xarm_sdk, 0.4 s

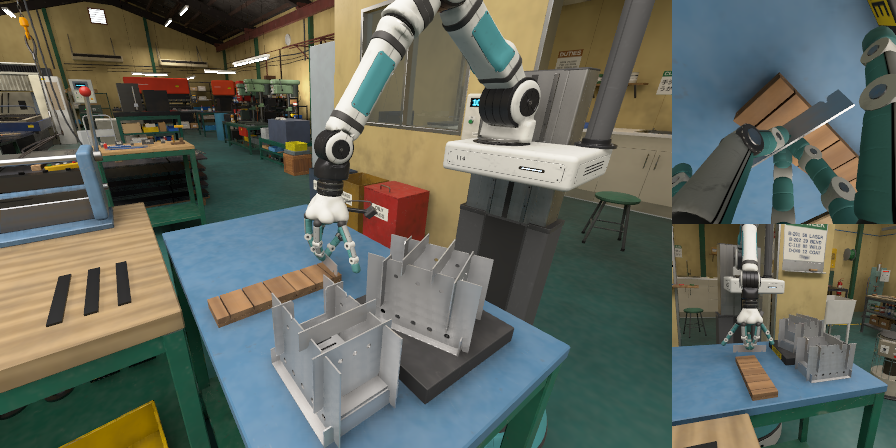R 587 -124 77, 10 -2 -99, 98 -17 11, 0, tips 0 -6 146, 97 -32 141, 5 6 148, -6 7 147, -100 -33 140. Base. Camera 979 422 427, -57 -73 -38, -79 62 0
arm.set_servo_cartesian([587.5, -124.2, 77.3, 174.0, 0.0, 80.0])
arm.set_gripper_position(0)
arm.move_thumb(0.0, -6.2, 146.1)
arm.move_index(97.2, -31.6, 141.4)
arm.move_middle(5.4, 6.4, 147.9)
arm.move_ring(-6.5, 6.8, 147.4)
arm.move_little(-99.9, -32.7, 140.0)
base.move(0.0, 0.0, 0.0)

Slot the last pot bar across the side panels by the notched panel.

arm.set_servo_cartesian([616.9, -84.3, 128.5, 174.0, 0.1, 64.0])
arm.move_thumb(0.0, 4.7, 138.9)
arm.move_index(93.0, -29.9, 143.8)
arm.move_middle(-3.2, -4.3, 140.0)
arm.move_ring(3.4, -4.1, 139.2)
arm.move_little(-100.4, -32.8, 139.8)
